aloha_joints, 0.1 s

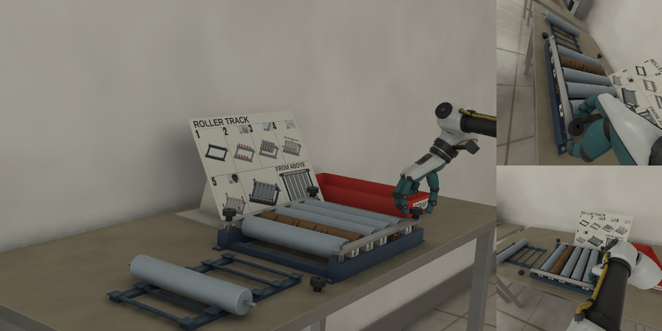R joints 20 60 59 87 -76 -65, 412 -606 91, -1 0 -100, 82 57 -1, 47, tips 15 16 124, 24 78 125, 6 78 125, -10 41 64, -22 40 58. Torso joints 430. Base. Camera 100 1214 532, 38 -90 -19, -92 -40 5
[0.354, 1.044, 1.027, 1.516, -1.324, -1.129, 0.49, 0.015, 0.016, 0.124, 0.024, 0.078, 0.125, 0.006, 0.078, 0.125, -0.010, 0.041, 0.064, -0.022, 0.040, 0.058, 0.430, 0.000, 0.000, 0.000]

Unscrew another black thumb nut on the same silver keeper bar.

[0.067, 1.161, 1.277, 1.558, -0.992, -0.713, 0.49, 0.015, 0.015, 0.124, 0.024, 0.078, 0.125, 0.006, 0.078, 0.125, -0.010, 0.041, 0.065, -0.021, 0.040, 0.059, 0.430, 0.000, 0.000, 0.000]
